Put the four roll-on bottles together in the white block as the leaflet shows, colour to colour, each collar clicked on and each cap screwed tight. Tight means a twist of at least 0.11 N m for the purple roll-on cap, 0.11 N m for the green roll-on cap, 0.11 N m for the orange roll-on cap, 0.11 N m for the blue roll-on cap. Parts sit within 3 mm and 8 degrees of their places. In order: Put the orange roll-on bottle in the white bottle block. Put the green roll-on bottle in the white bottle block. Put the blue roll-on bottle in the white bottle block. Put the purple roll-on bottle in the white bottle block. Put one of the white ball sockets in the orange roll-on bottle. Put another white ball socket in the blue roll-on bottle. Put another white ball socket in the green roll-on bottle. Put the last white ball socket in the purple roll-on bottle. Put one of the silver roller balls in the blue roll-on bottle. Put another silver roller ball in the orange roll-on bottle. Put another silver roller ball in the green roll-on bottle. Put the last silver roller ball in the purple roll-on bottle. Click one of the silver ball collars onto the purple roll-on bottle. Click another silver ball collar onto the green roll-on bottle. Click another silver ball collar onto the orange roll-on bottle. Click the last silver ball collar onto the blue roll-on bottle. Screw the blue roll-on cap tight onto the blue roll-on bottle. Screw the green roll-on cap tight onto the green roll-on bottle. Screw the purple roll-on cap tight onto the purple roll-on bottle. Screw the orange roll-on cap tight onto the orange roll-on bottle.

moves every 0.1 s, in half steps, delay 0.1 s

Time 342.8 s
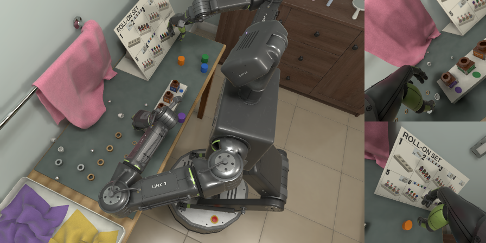C560 R504711485500600499422501563033t515523624i523571625m506571625r490541566l479539560e598659488 L476732374499600500585500447056t515490625i523415626m506424623r490460566l478461559e465687291

Lt500519498i494483498m500525459
Li495490498m501513471
hold
Lm501502493
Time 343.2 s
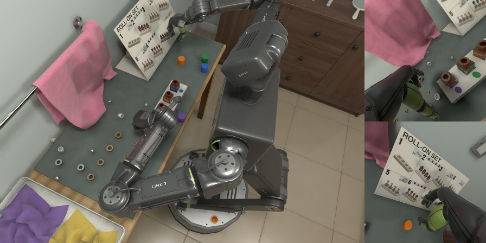C560 R504711485500600499422501563033t515523624i523571625m506571625r490541566l479539560e598659488 L476731374499600500585500447071t515511623i516395624m506456580r490460566l478461559e465687291

hold
Lm500500496
hold
hold
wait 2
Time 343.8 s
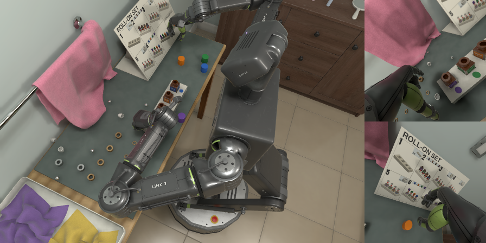C560 R504711485500600499422501563033t515523624i523571625m506571625r490541566l479539560e598659488 L476731374499600500585500447072t515512623i515394623m506457574r490460566l478461559e465687291

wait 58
L499504496t500484501i500519502
L498510493
L500522492t500486501i500516501
L503532490t500488500i500512500
L501540490t500486500i500512500
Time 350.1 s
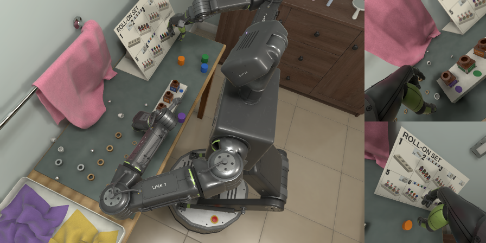C560 R504711485500600499422501563033t515523624i523571625m506571625r490541566l479539560e598659488 L476734373499600500585500447047t515497624i515412625m506457574r490460566l478461559e466689289

L500544492502500499500t500487500i500512500e508520486
L502546494t500489500i500505500
L501546496t500498500i500504500
L499542498t500498500
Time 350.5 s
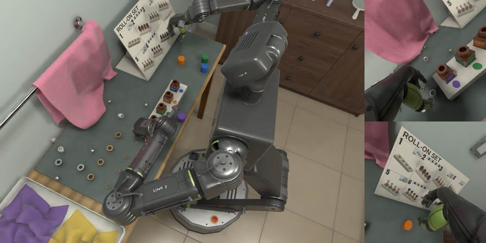C560 R504711485500600499422501563033t515523624i523571625m506571625r490541566l479539560e598660488 L476744372500600500585500447027t515483625i515425625m506457574r490460566l478461559e468694287

L496536499t500499499i500504499
L498524499t501484497i501516497m500500498r500500498l500499499
L501514498t500494499i500506499m500499500r501500500l501500500
L499506498t501485497i501514497m500500498r500499498l501499498
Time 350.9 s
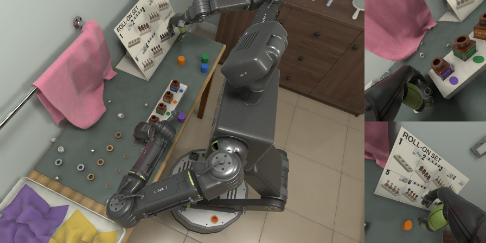C560 R504711485500600499422501563033t515523624i523571625m506571625r490541566l479539560e598660488 L476752372500600500585500447019t515478624i516430625m506457574r490460565l478461559e469698286

Lt499507502i499491502m500500501r500500501l500500501
L501498498m500500501r500500501l500500501
Li499489502
hold
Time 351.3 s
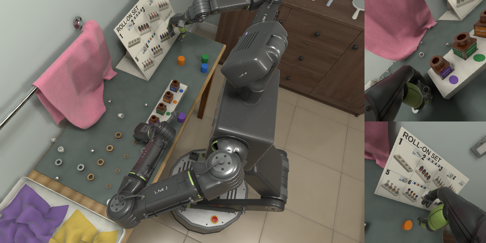C560 R504711485500600499422501563033t515523624i523571625m506571625r490541566l479539560e598660488 L476753372500600500585500447016t515475624i515431625m506457573r490460565l479461559e470699286

hold
L499498496
L498498493
hold
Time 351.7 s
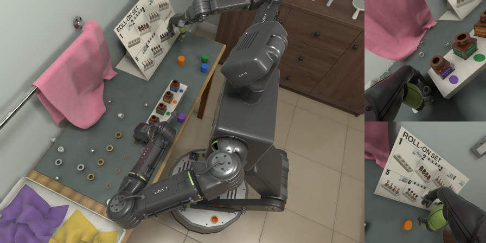C560 R504711485500600499422501563033t515523624i523571625m506571625r490541566l479539560e598660488 L475753371500600500585500447022t514479625i515428625m506457574r490460566l479461560e470699285

hold
hold
Lt501492500i500505500
L501498498
Li500505500
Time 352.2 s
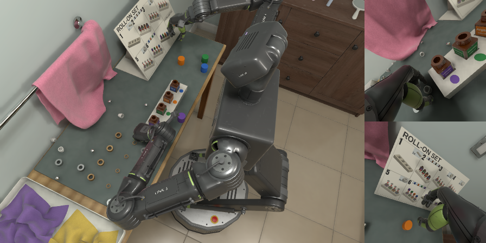C560 R504711485500600499422501563033t515523624i523571625m506571625r490541566l479539560e598660488 L475753371500600501585500447018t515476625i515429626m506457574r490460566l479461560e470698285

Lt500494500i500505500
Lt500495500i500505500
Lt500495500i500505500
Lt500494500i500506500
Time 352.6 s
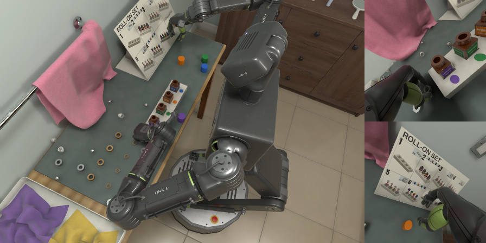C560 R504711485500600499422501563033t515523624i523571625m506571625r490541566l479539560e598660488 L475753371500600501585500447008t515469625i515435626m506457574r490460566l479461560e470698285

Lt500496499i500504499
Lt500492497i501508497m500500498r500500498l500500498
Lt501489495i502510496m500500497r500500497
Lt501489496l501500497
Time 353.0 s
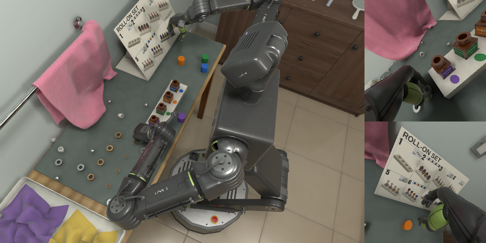C560 R504711485500600499422501563033t515523624i523571625m506571625r490541566l479539560e598660488 L475752371500600501585500447006t515468625i515437625m506456573r490460565l479461559e470698285

Lt501488497i501510498m500500497r500500497
Lm500500497r500500497l501499497
Li501511497m500500497
Lm500500497r500500497l500500498
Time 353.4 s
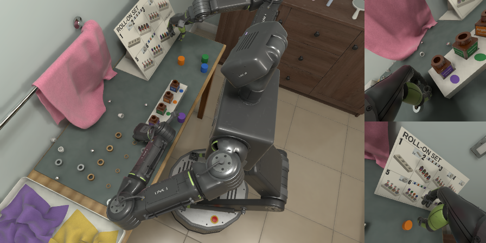C560 R504711485500600499422501563033t515523624i523571625m506571625r490541566l479539560e598660488 L475753371500600501585500447005t515466624i515436626m506456569r490460561l480460556e470698285

Lm500500497l500500498
Lm500500497r500499497l500500498
hold
Lm500500497l500499498
Lr499499498
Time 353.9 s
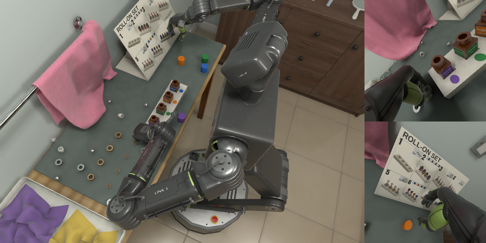C560 R504711485500600499422501563033t515523624i523571625m506571625r490541566l479539560e598660488 L475753371500600501585500447006t515467625i515437625m506456566r490459558l479460553e470698285

hold
Lm500499499r499499499l500499499
hold
L501494498
L501488498
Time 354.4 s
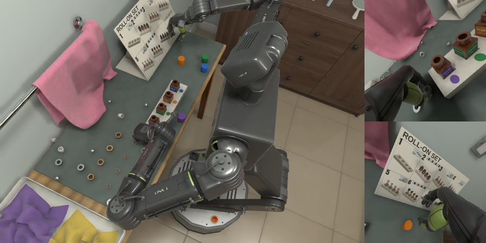C560 R504711485500600499422501563033t515523624i523571625m506571625r490541566l479539560e598660488 L475752371500600501585500447006t515467625i515437625m506455563r490458556l478458551e470698285

L499472498e493480502
L497452495
L497436495
L496426499
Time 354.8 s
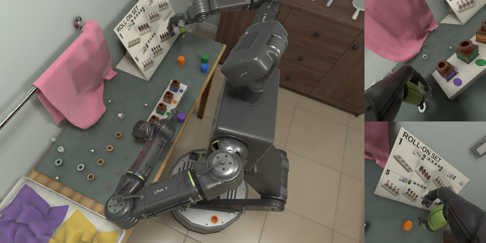C560 R504711485500600499422500563033t515523624i523571625m506571625r490541566l479539560e598660488 L475745371500600501585500447006t515467625i515437625m506455563r490458556l478458551e469695285

L500422508500504500500e483452516
L508428525500510500500
L518442542500516500500
L526460558500522500500
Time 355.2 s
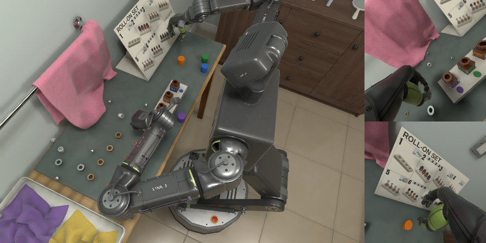C560 R504711485500600499422501563033t515523624i523571625m506571625r490541566l479539560e598660488 L476729375500600501582501443006t515467625i515437625m506455563r490458556l478458551e465686288

L532474568500526500500
L535480571500526500500
L535488571500524500500e493488575
L535496571500524500500
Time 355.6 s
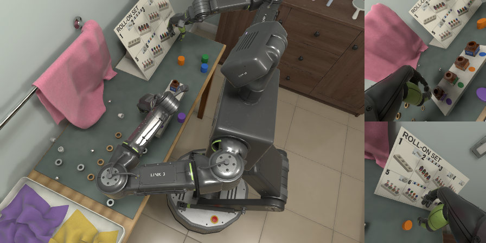C560 R504711485500600499422501563033t515523624i523571625m506571625r490541566l479539560e598660488 L482724390500600500570500429006t515467625i515437625m506455563r490458556l478458551e462683302

L536500569500522500500
L534502569502522501500
L533502571502522501500
L535504573502522501500
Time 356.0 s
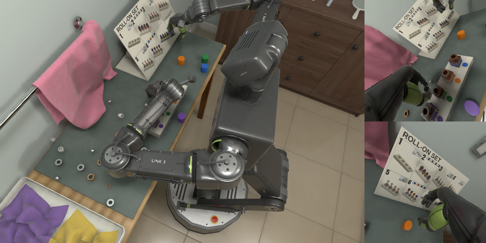C560 R504711485500600499422501563033t515523624i523571625m506571625r490541566l479539560e598660488 L490725406500600500557500418006t515467625i515437625m506455563r490458556l478458551e462682318

L533512564502520501500e513502561
L528522551502516501500
L520526534500510500500
L512522518
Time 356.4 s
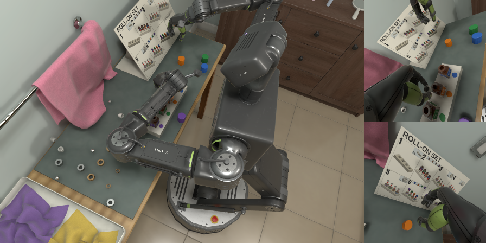C560 R504711485500600499422501563033t515523624i523571625m506571625r490541566l479539560e598660488 L496728419500600500545500411006t515467625i515437625m506455563r490458556l478458551e465683331

L505514505
L502504501
L501500498502500501500
hold
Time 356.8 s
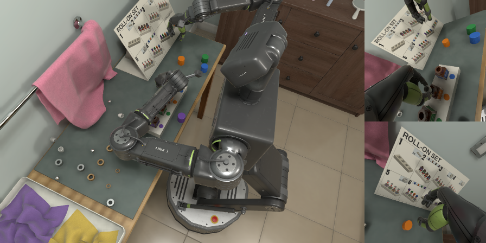C560 R504711485500600499422500563033t515523624i523571625m506571625r490541566l479539560e598660488 L497731421500600500544500410006t515467625i515437625m506455563r490458556l478458551e466685334

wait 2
L502498499
L502498501
L502500501
L502502501
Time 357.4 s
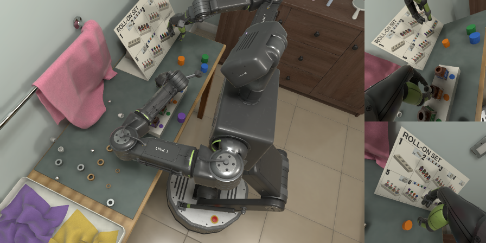C560 R504711485500600499422501563033t515523624i523571625m506571625r490541566l479539560e598660488 L497731421500600500544500410006t515467625i515437625m506455563r490458556l478458551e466685334

hold
L502502499
L502504499
L501506498
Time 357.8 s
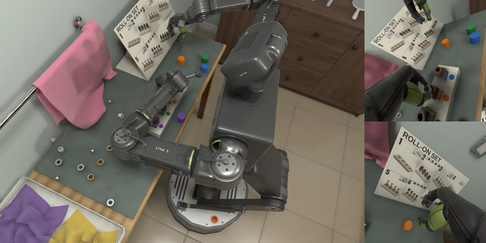C560 R504711485500600499422501563033t515523624i523571625m506571625r490541566l479539560e598660488 L497732422500600500544500410006t515467625i515437625m506455563r490458556l478458551e466686334

L501506498
L501506498
L501504498
L501504498
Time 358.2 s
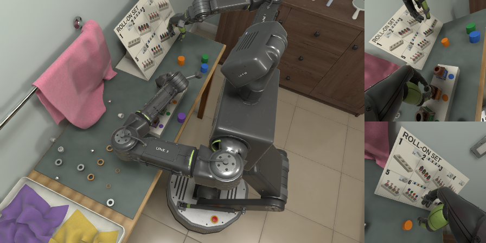C560 R504711485500600499422501563033t515523624i523571625m506571625r490541566l479539560e598660488 L497734422500600500544500410006t515467625i515437625m506455563r490458556l478458551e467687334

L499504498
L499504498
L501504498
L501498498
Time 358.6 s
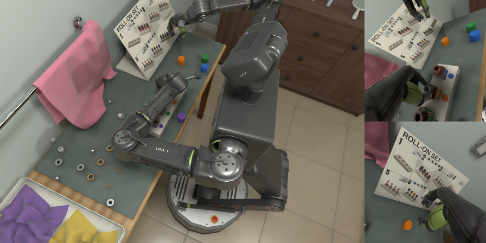C560 R504711485500600499422501563033t515523624i523571625m506571625r490541566l479539560e598660488 L497735422500600500544500410006t515467625i515437625m506455563r490458556l478458551e467688334

hold
hold
hold
hold
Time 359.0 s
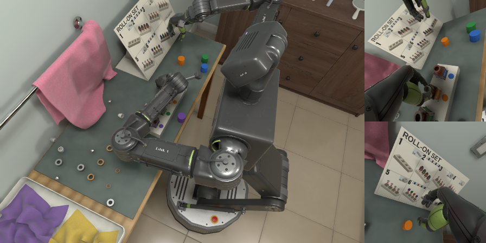C560 R504711485500600499422501563033t515523624i523571625m506571625r490541566l479539560e598660488 L497735422500600500544500410006t515467625i515437625m506455563r490458556l478458551e467688334

hold
Lt500490497i501509498r500499500
Lt500496499i500504499
Lt500501500i500499500r500501500
Lt500503500i500497500r500501500
Lt500505500i500495500
Lt500513500i500489500m500501504r500500503l500500502
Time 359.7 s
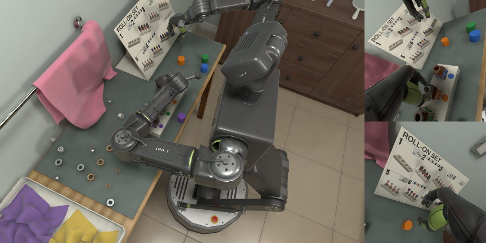C560 R504711485500600499422501563033t515523624i523571625m506571625r490541566l479539560e598660488 L497735422500600500544500410010t515469625i515435625m506455563r490459556l478458551e467688334

Lt500511500i500493500m500501506r500501504l500501503
Lt500507500m500500506l501502506
Lt500501499m500500506r500501506l501502505
Lm500500506l500500503
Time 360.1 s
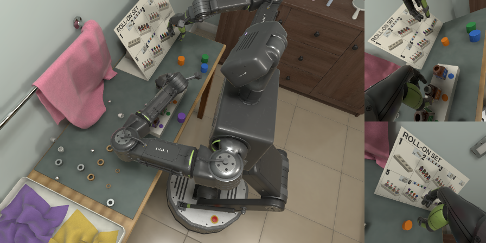C560 R504711485500600499422501563033t515523624i523571625m506571625r490541566l479539560e598660488 L497735422500600500544500410024t515480625i515427625m506456569r490459560l479460555e467688334

Lr500500504l500500502
Lr500500502l500500502
Lr500500502
L501492498
L501484498
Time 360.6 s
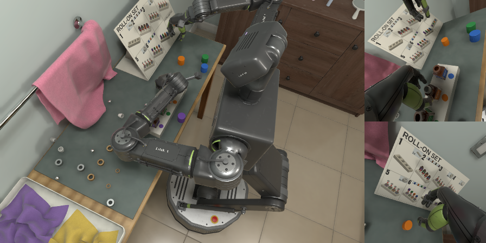C560 R504711485500600499422501563033t515523624i523571625m506571625r490541566l479539560e598660488 L497735422500600500544500410023t515479624i515427625m506456574r490460565l479461559e467688334

L501476498
L502470499
L501472498
L501478498
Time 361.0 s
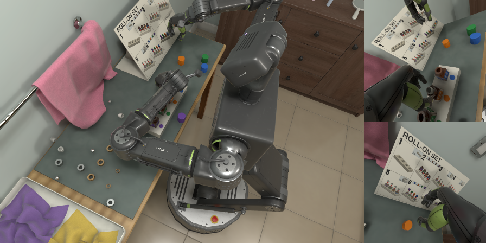C560 R504711485500600499422501563033t515523624i523571625m506571625r490541566l479539560e598660488 L497730422500600500544500410023t515479624i515427625m506456574r490460566l479461559e466685334

hold
L501494498
hold
hold
L492498490
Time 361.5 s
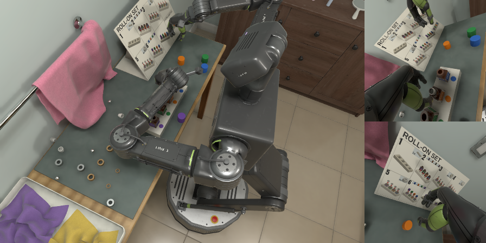C560 R504711485500600499422501563033t515523624i523571625m506571625r490541566l479539560e598660488 L497728422500600500544500410023t515479624i515427625m506456574r490460566l479461559e466684334

L478498480500496500500
L461494467500492500500
L446492455500490500500
L434490444500488500500
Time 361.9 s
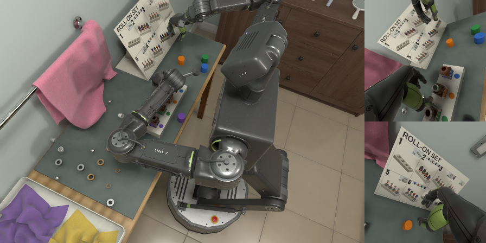C560 R504711485500600499422501563033t515523624i523571625m506571625r490541566l479539560e598660488 L492727418500600500547500412023t515479624i515427625m506456574r490460566l479461559e465684329

L428490436500488500500e487488424
L425492431500486500500
L424494426500484500500
L426500427500484500500
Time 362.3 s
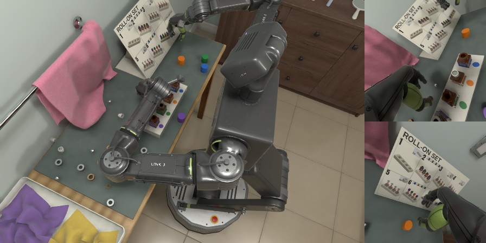C560 R504711485500600499422501563033t515523624i523571625m506571625r490541566l479539560e598661488 L477726405500600500555500417023t515479624i515427625m506456574r490460566l479461559e462682312

L430506428500484500500
L432508429500484500500e511496426
L431506430500482500500
L430508426500482500500
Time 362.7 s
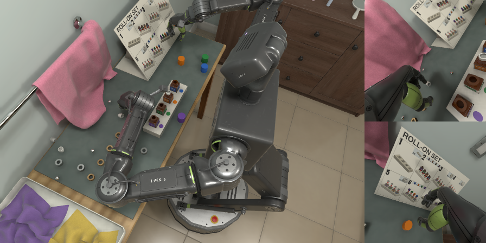C560 R504711485500600499422501563033t515523624i523571625m506571625r490541566l479539560e598660488 L461727390500600500565500424023t515479624i515427625m506456574r490460566l479461559e463682294

L430514420500482500500
L429512422500484500500
L431510424500484500500
L431510422500482500500e522494448
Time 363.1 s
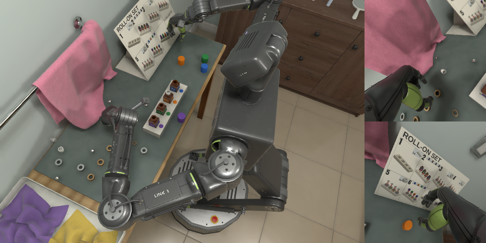C560 R504711485500600499422501563033t515523624i523571625m506571625r490541566l479539560e598660488 L445730373500600500574500433023t515479624i515427625m506456574r490460566l479461559e468683279

L434512421499482502500
L436508421499484502500
L433506423500484500500
L424514435500484500500
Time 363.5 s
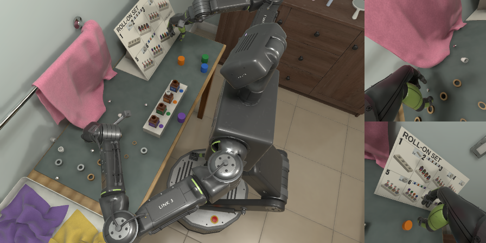C560 R504711485500600499422500563033t515523624i523571625m506571625r490541566l479539560e598661488 L431732357500600500582500443023t515479624i515427625m506456574r490460566l479461559e473682269

L415520455500486500500e499500504
L408524482500490500500
L404530502499492502500
L407534515499494502500
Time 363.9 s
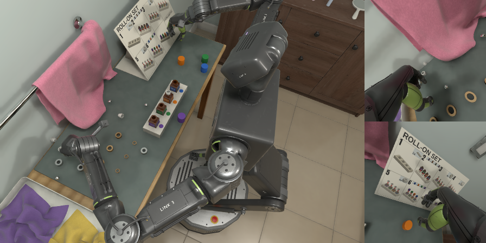C560 R504710484500600500422500563033t515523624i523571625m506571625r490541566l479539560e598660488 L412736347501600500588500452023t515479624i515427625m506456574r490460566l479460559e473683269

L411530522499494502500
L423530525
L440532526501496502500
L461526523
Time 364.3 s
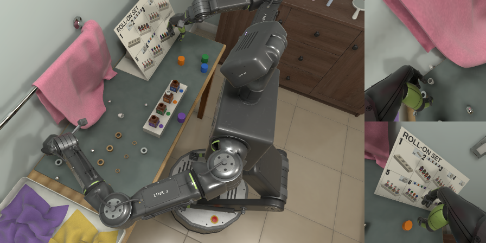C560 R504711485500600499422501563033t515523624i523571625m506571625r490541566l479539560e598660488 L393744351501600500589499455023t515479624i515427625m506456574r490460566l479460559e467687284

L481518518
L494508509499500502500
L499502502
hold
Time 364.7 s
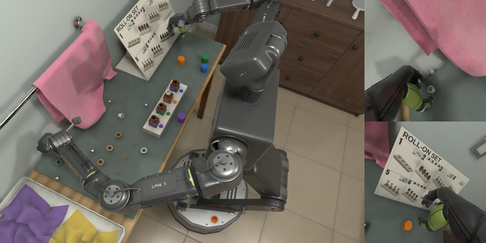C560 R504711485500600499422501563033t515523624i523571625m506571625r490541566l479539560e598660488 L387748354500600500590500456023t515479624i515427625m506456574r490460566l479460559e465689293

hold
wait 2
L502496501
hold
hold
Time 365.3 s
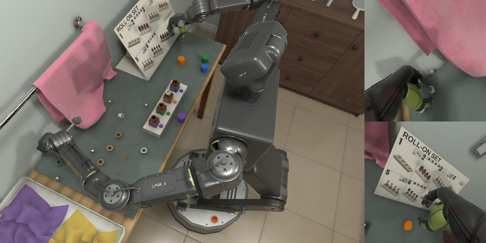C560 R504711485500600499422501563033t515523624i523571625m506571625r490541566l479539560e598660488 L387748355500600500590500456023t515479624i515427625m506456574r490460566l479460559e465689293

hold
L499500502
L499504504
L498508506
L497510503
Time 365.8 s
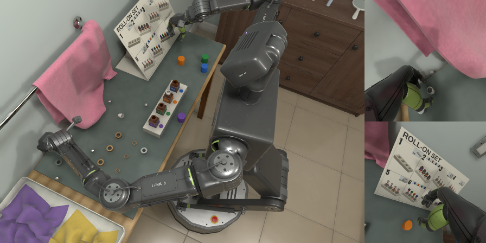C560 R504711485500600499422501563033t515523624i523571625m506571625r490541566l479539560e598660488 L387749356500600500590500456023t515479624i515427625m506456574r490460566l479460559e465690294

L498512501
L500512500e498500506
L501510498
L499504498
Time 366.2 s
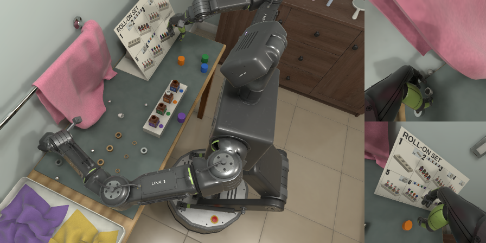C560 R504711485500600499422501563033t515523624i523571625m506571625r490541566l479539560e598660488 L386752357500600500590500456023t515479624i515427625m506456574r490460566l479460559e465691296

hold
L502500499
hold
hold
